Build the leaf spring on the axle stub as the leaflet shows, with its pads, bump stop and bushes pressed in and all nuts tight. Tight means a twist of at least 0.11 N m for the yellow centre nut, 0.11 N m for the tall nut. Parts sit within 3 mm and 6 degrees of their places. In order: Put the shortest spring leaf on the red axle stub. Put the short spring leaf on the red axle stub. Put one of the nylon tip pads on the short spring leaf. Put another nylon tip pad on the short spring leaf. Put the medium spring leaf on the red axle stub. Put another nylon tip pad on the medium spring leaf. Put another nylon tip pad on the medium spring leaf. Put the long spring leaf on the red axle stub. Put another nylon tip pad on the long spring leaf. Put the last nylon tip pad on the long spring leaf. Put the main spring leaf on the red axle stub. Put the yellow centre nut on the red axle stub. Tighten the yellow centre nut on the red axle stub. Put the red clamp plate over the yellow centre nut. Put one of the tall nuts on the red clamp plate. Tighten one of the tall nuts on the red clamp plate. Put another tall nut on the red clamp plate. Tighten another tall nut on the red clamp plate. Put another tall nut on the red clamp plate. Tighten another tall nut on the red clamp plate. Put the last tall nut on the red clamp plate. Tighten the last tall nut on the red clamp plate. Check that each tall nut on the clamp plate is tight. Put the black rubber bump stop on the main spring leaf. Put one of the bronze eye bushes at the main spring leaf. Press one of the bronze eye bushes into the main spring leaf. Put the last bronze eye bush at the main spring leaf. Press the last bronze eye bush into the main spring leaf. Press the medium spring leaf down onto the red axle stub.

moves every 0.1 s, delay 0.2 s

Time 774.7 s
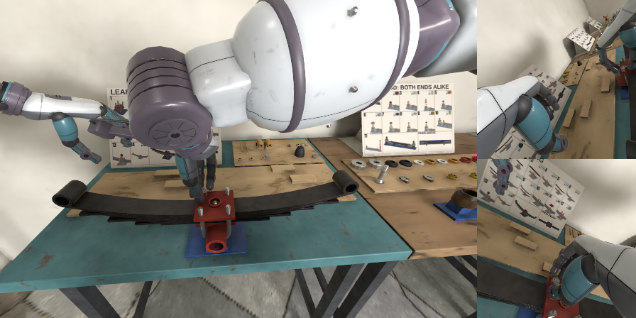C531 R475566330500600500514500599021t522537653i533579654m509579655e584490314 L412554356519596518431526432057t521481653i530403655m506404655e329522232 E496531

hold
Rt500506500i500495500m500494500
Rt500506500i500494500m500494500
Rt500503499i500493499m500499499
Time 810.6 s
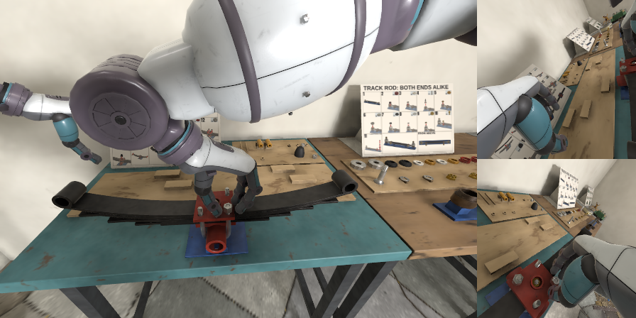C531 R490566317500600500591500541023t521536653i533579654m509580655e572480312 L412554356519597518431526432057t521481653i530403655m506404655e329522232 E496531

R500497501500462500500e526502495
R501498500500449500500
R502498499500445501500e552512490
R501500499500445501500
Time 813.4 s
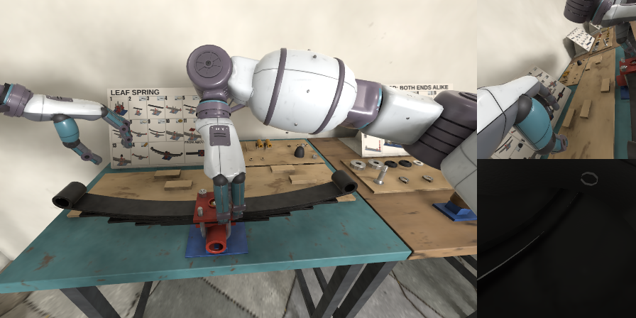C531 R490565317498600500521500402022t521537653i533579654m509580655e590529323 L412554356519597518431526432057t521481653i530403655m506404655e329521232 E496531

R499499498501453498500e469433490
R501501498501473498500
Re494486496
hold
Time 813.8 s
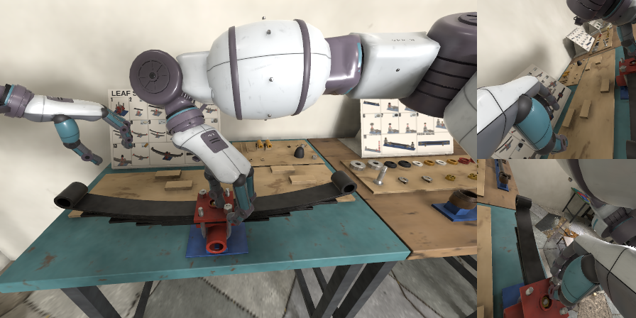C531 R490567317499600500580500439021t522537653i533579654m509580655e575504323 L412555357519596518431526432057t521481653i530403655m506404655e329523233 E496531

hold
R499499500
hold
hold
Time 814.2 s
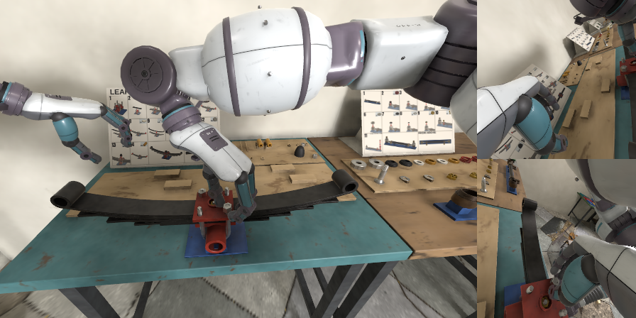C531 R490565317500600500581500442021t521537653i533579654m509580655e574499321 L412554356519597518431526432057t521481653i530403655m506404655e329522232 E496531

hold
R500501500
hold
Rt500499501
hold
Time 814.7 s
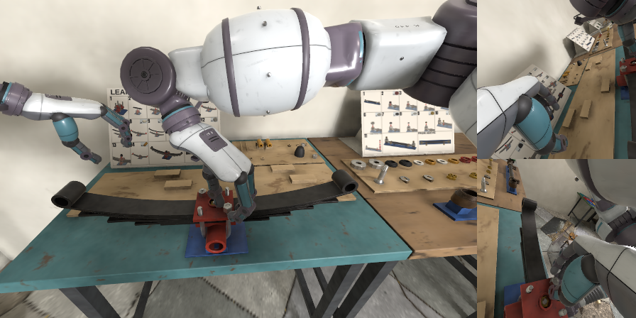C531 R490566317500600501581500442021t521537653i533579654m509580655e573499321 L412554356519597518431526432057t521481653i530403655m506404655e329522232 E496531

Rm500498500
Rt500502500i500496500m500495499
R499500500t500505500m500494499
Ri500496500m500495500
Rt499500500i500496500m500496500
Ri500496500m500496500
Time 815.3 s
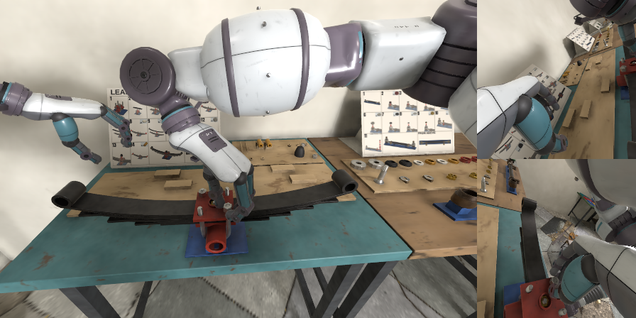C531 R490566317500600501581500442014t522540653i533575654m509574654e573499321 L412554356519597518431526432057t521481653i530403655m506404655e329522232 E496531

Rt500499500i500501500m500495500
Ri500501500m500495500
Rm500495500
Rt500505499i500498500m500500499
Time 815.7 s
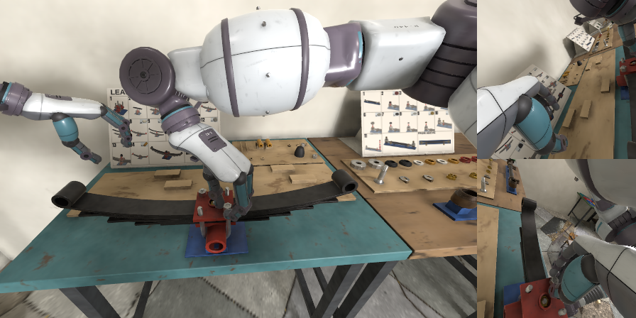C531 R490566317500600501581500442012t521539654i534574655m509569654e573499321 L412554356519597518431526432057t521481653i530403655m506404655e329522232 E496531

R500500500500501500500t501511497i499495498m500498498
R500501500500517500500e507499498
R500501500500537500500m500497499e517498495 Le500497499
R501500500500548501500t501510497i499495499e527498493
R502500500499551501500t502511497i499494499m499496499e535499490 Le500498499
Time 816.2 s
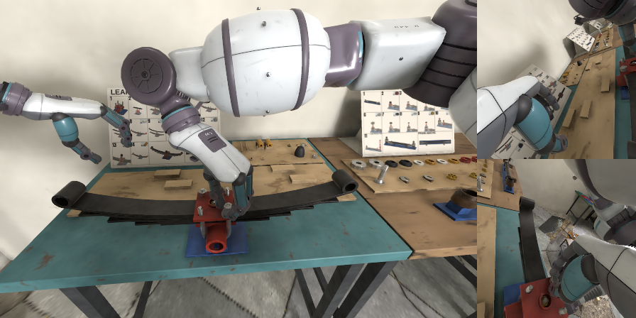C531 R490566317500600501576500435007t521542653i534573654m509567653e574499321 L412554356519596518431526432057t521481653i530403655m506404655e329522232 E496531

R502501500499552501500t503513496i499493498m499496498
R501501500499552501500t504516496m499495498e547517489
R501500500499552501500t505518495i499494498m500495498e552528489
R502500500499552502500
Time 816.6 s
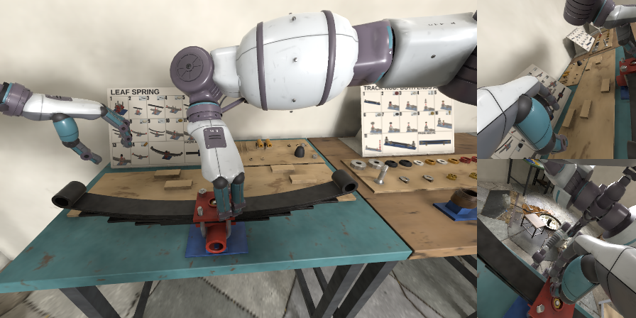C531 R490566317501600501514501401006t519541653i533571654m509565653e587499317 L412554356519597518431526432057t521481653i530403655m506404655e329521232 E496531

R502501499500552502500
R502501498500552501500i499493498m499495497e550507473
R502501498500551501500
R502501497500551502500e540485466
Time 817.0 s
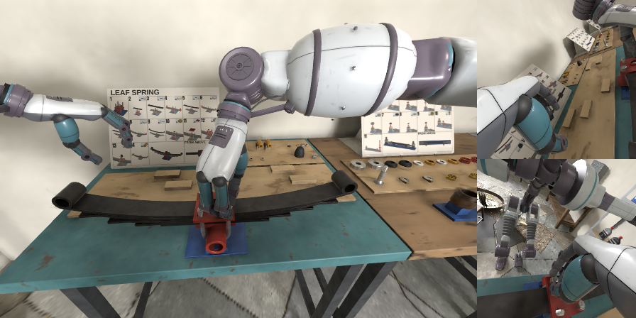C531 R490567317501600501443501418006t520542653i534572654m509566654e606506310 L412555356519597518431526432057t521481653i530403655m506404655e329522232 E496531

R501500497500547502500e531472465
R501500496500542502500
R500500497500538502500e511463470
R500500497501533501500t506516495i498492497
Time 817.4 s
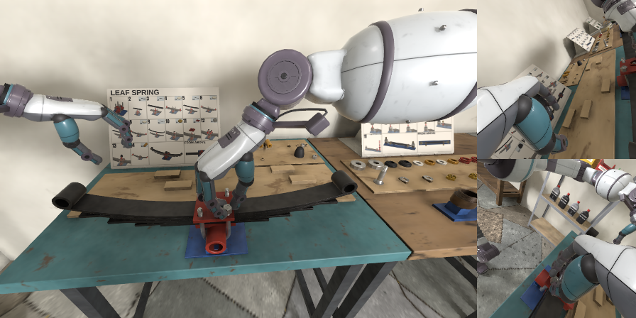C531 R490567318502600500403502477005t519543653i534572654m508566653e621500298 L412555356519596518431526432057t521481653i530403655m506404655e328522232 E496531

R499500496501530501500
R499500497501528500500e495471485
R499500497500528500500e496485493
R499500497500529500500e498498501
